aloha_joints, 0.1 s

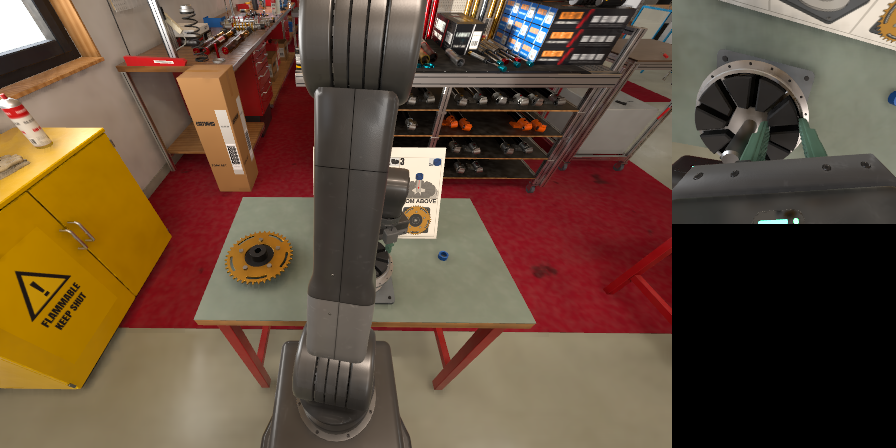R joints 10 26 113 0 42 -27, 388 -123 113, 0 0 -100, 30 -95 0, 39. Torso joints 449. Base. Head 0 45. Camera -88 -1 693, 71 0 -71, 0 -100 0
[0.170, 0.446, 1.968, -0.001, 0.725, -0.474, 0.35, 0.449, 0.000, 0.000, 0.000, 0.002, 0.786]

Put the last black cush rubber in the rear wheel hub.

[0.170, 0.462, 1.973, 0.003, 0.707, -0.476, 0.27, 0.449, 0.000, 0.000, 0.000, 0.001, 0.786]
